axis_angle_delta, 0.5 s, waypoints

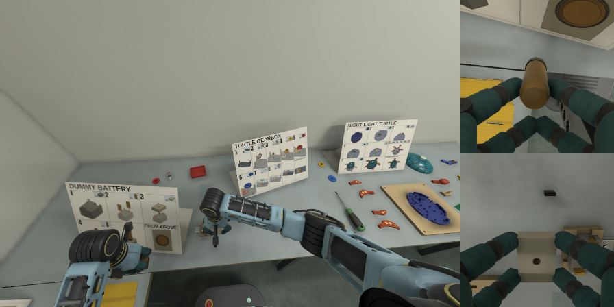R 359 29 75, -1 0 -100, -1 100 0, 27, tips 19 -22 130, 19 22 131, -19 21 131, -19 -22 130. L 251 289 126, 0 0 -100, 10 -99 0, 16, tips 18 14 131, 19 -18 131, -19 -6 127, -19 5 128. Base. Camera 133 -5 742, 70 -5 -72, -8 -100 0

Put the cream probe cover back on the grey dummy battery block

right position: 2.4 5.8 -0.6; rotation: 0.45 -0.55 -0.71 0.7; gripper: 1.3; thumb: 0.0 1.1 -0.3; index: 0.0 -1.8 -0.7; middle: 0.0 -1.9 -0.7; ring: 0.0 1.9 -0.6
left position: 0.0 0.0 0.0; rotation: -0.97 -0.21 0.08 0.1; gripper: 0.1; thumb: 0.0 -1.1 -0.4; index: 0.1 1.9 -0.8; middle: 0.0 0.9 -0.4; ring: 0.0 -0.9 -0.4
base: 0.0 0.0 0.0
